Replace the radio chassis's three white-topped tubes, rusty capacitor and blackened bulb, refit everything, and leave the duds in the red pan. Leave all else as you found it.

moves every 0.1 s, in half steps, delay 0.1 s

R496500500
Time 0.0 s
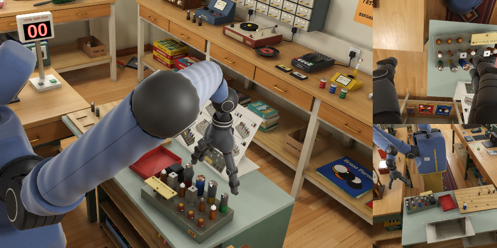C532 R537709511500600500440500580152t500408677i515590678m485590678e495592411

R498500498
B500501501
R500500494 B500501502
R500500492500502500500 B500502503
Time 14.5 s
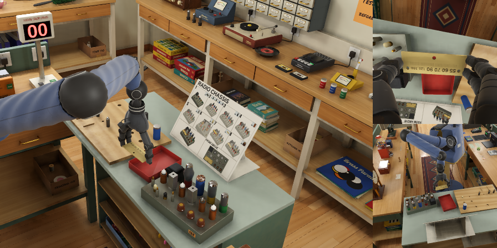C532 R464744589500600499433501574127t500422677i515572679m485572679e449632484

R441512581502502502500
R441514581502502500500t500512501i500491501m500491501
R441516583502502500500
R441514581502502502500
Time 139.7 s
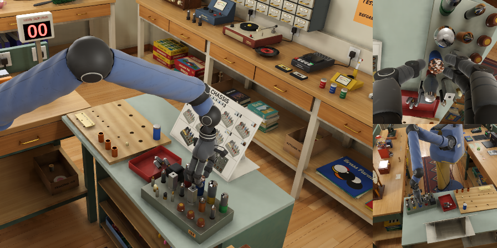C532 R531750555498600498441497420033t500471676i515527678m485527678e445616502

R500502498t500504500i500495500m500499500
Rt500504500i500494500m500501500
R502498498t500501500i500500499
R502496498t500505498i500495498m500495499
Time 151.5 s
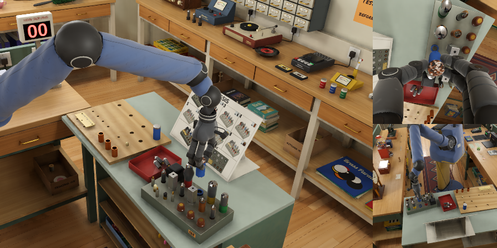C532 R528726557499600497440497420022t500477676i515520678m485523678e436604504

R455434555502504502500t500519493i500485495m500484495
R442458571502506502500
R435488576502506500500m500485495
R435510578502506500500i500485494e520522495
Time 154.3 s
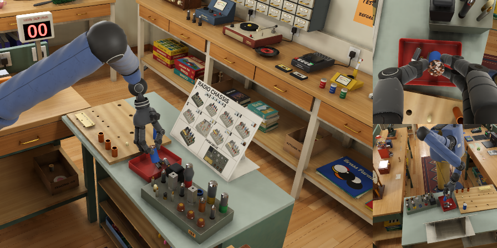C532 R481757606530591471429501429022t500477676i515520678m485523678e450616539

R490522495479500479500
R492524494479500481500e493512620
R494524494483500483500e500524604
R498526496491500491500e497518578
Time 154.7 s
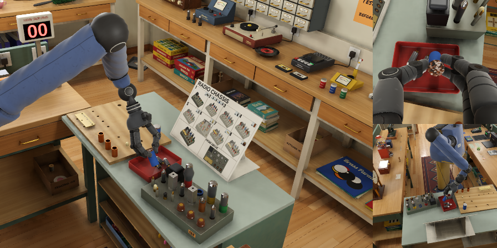C532 R479761605543580458429501429022t500477676i515520678m485523678e450618559

R500526496e490506558
R502514496500500500500
hold
hold
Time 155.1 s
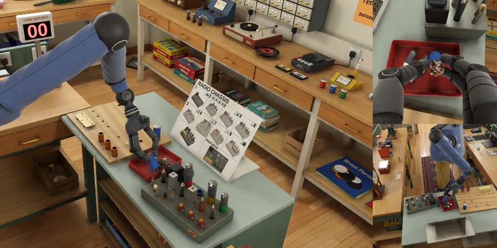C532 R479764605544579457430500429022t500477676i515520678m485523678e449619564

hold
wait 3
R502500496
hold
hold
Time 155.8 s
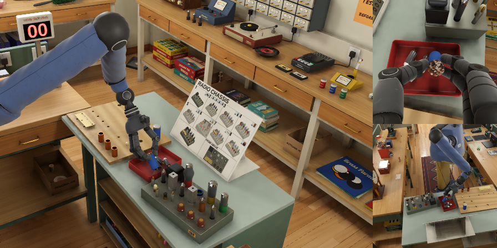C532 R479764605543579457430500429022t500477676i515520678m485523678e449619563

hold
Rt500512496i500490497m500490497
Rt500503499i500498499m500498499e486492533
Rt500499500i500501500m500501500e480486539
R502502498t500498500i500502500m500502500
Rt500497500i500503500m500503500
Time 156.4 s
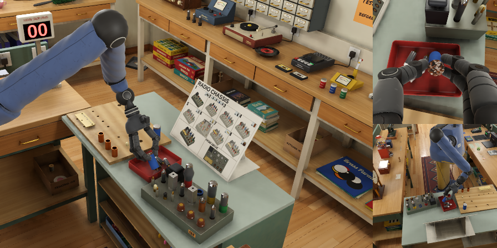C532 R479763605544579457430500429026t500475676i515522678m485525678e447617566

Rt500495500i500507500m500505500
Rt500493500i500509500m500507500
Rt500495500i500507500
Rm500502500
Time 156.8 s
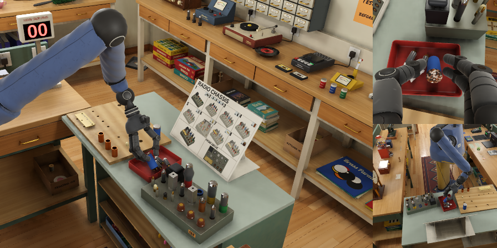C532 R479764605543579457430500429039t500469677i515529678m485531678e447617565

hold
hold
Re484492533
R502500498e480484533
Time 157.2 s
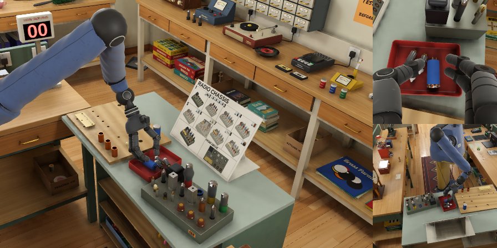C532 R479764605543579457430500429042t500467677i515532678m485532678e446616566

R502492498506500504500e488484505
R502482496509500511500e494482474
R504468496515500515500e487470451
R505460510519498517500e487470443
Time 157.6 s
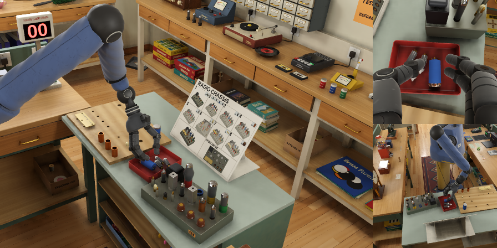C532 R479761605539583461430500429042t500467677i515532678m485532678e444610558

R507462549519494521500
R511472583519492523500
R516480599518490525500
R516484603520490525500
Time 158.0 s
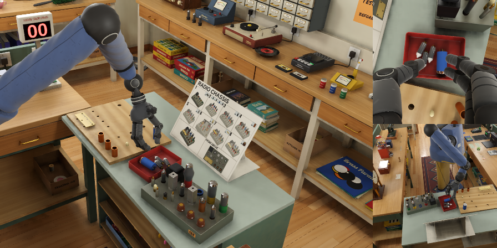C532 R480753618527593475433499426042t500467677i515532678m485532678e446610549

R516486603520490525500
R514490603518488525500
R514494601518488525500
R510498593517490523500
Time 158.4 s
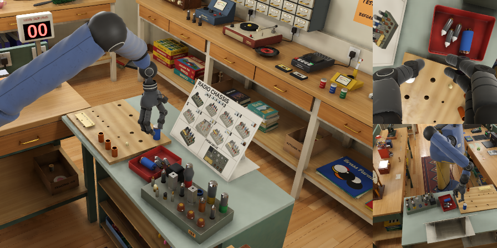C532 R483750642510599489440497420042t500467677i515532678m485532678e450617553

R510500571515492519500
R507500549511496513500
R505502520
hold
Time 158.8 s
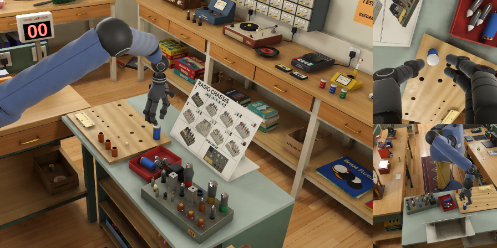C532 R484749656498600497444496417042t500467677i515532678m485532678e452622557

R500502498
hold
hold
R504520496500498500500i500499500
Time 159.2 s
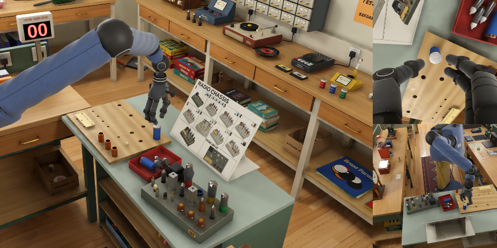C532 R484749657498600498444497417042t500467677i515532678m485532678e453622557

R504534494
R504544496
R504544496
R502538496
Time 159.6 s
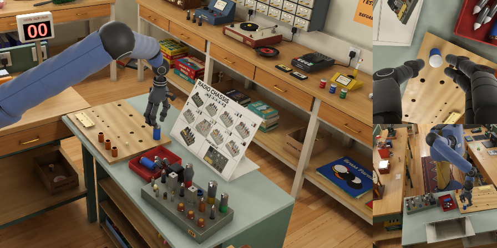C532 R484756657498600497445497417042t500467677i515531678m485532678e455626559

R502526496
R502512496
hold
hold
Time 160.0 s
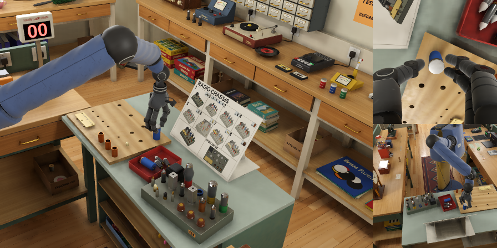C532 R484761656498600497445497417042t500467677i515531678m485532678e456628559

R500502498t500505500i500495500m500495500
hold
Rt500505500i500495500m500495500
Rt500505500i500495500m500495500
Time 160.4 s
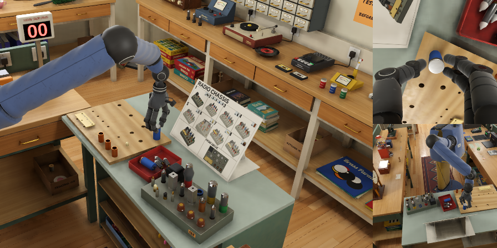C532 R484761656498600497444497417032t500472677i515526678m485527678e456628559

Rt500505500i500495500m500495500
R502500498t500505500i500495500m500495500
R502498498t500501500i500499500m500499500
R502494496t500508497i500493498m500494498
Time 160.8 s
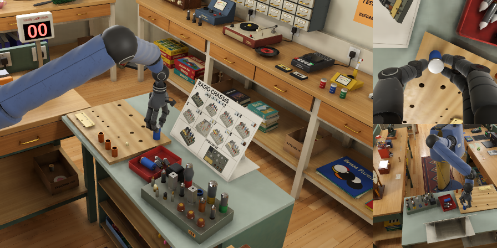C532 R484760657498600497444497417026t500475677i515523679m485524678e456627559

R502482496t500517493i500487495m500488495
R504468494t500522490i500482493m500483494
R507448486t500521491
R514432473t500521492
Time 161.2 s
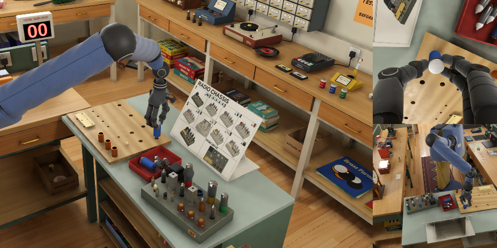C532 R485753656498600498444497417023t500477676i515522678m485523678e454624556

R523422453i500483494m500483494
R534422440
R538428428
R541436422498502500500
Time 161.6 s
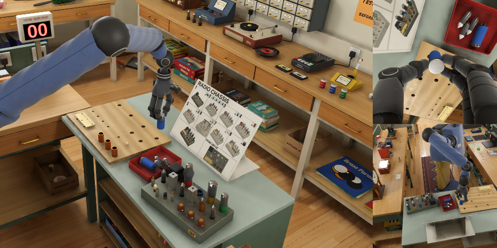C532 R491736644498600498444498417023t500477676i515522678m485523678e450616544

R541444416
R542450410
R540454406e472466472
R540456406
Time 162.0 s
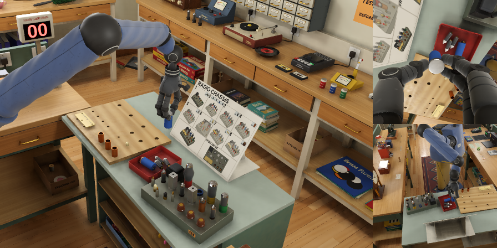C532 R499724625498600498444497417023t500477676i515522678m485523678e445609531

R542464408498502500500
R544472408
R544478405
R544478401
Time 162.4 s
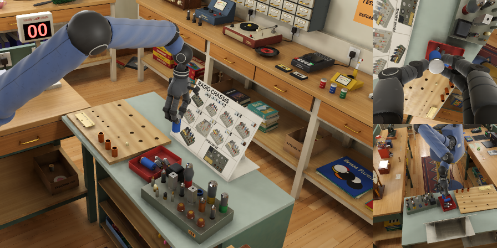C532 R508717605498600498443497418023t500477676i515522678m485523678e440605519

R544482401498502500500
R544488401
R544496403
R546506405
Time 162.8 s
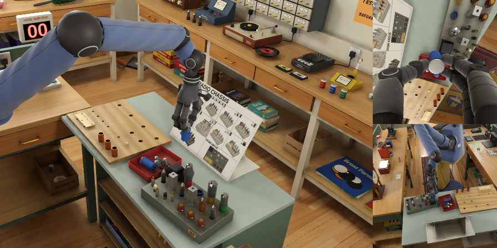C532 R517714584498600498442497418023t500477676i515522678m485523678e437603510

R546518403498502500500
R544530405
R542546410
R535564420
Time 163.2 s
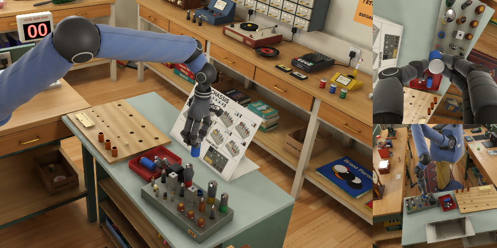C532 R527720564497600497442496419023t500477676i515522678m485523678e437606504

R526580439
R518584461
R511574481
R504556492
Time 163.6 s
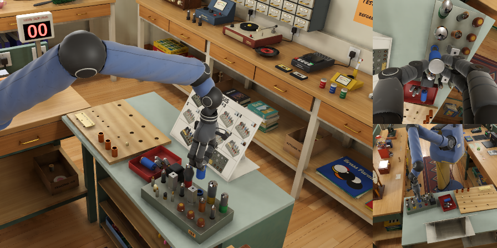C532 R531736555497600497442496419023t500477676i515522678m485523678e442614499

R502530496
hold
hold
R502504498
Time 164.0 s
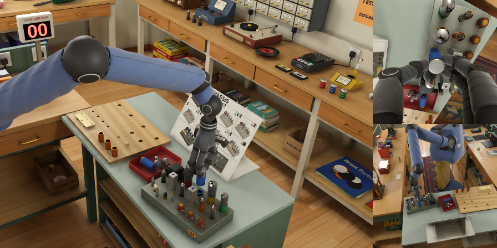C532 R531739554498600497442496419023t500477676i515522678m485523678e443615499

hold
hold
R502504498
hold
R502504498
R502504498
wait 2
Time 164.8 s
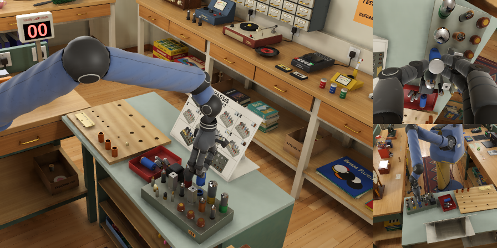C532 R531740555498600497442496419023t500477676i515522678m485523678e443615499

R502518498
R500532496
R500538496
R502532496
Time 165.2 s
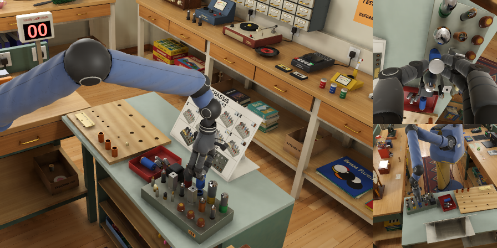C532 R531745554498600497442496419023t500477676i515522678m485523678e445618498

R502526496
R500518498
R500514498
R502512498
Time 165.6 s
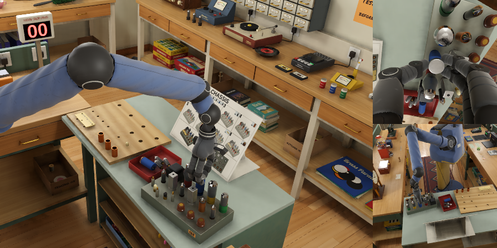C532 R531748554498600497442496419023t500477676i515522678m485523678e446619498

R502512498
hold
hold
R502514498
R502518498
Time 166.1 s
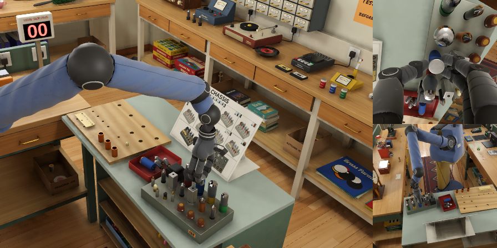C532 R531749554498600497442496419023t500477676i515522678m485523677e446620498

R502520498
R502522498
R502524498
R500522498
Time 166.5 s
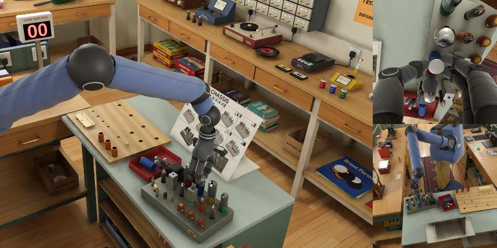C532 R531750554498600497442496419022t500477676i515522678m485522677e447621498

R500522498
hold
hold
R502514498t500516494i500487496m500488496
R502506498t500511496i500491497m500491498
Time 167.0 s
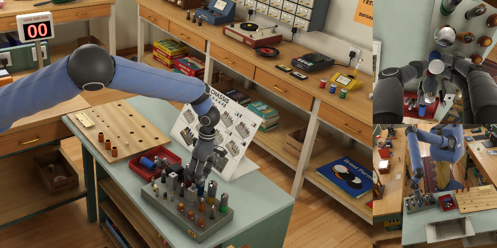C532 R531750555498600497442496419022t500477676i515522678m485522677e447621498

R502504498t500508498i500493498m500494499
R500502496t500506499i500494499m500495499
R500498496t500504499i500495499m500496499
R500496498t500504499i500496499m500497499
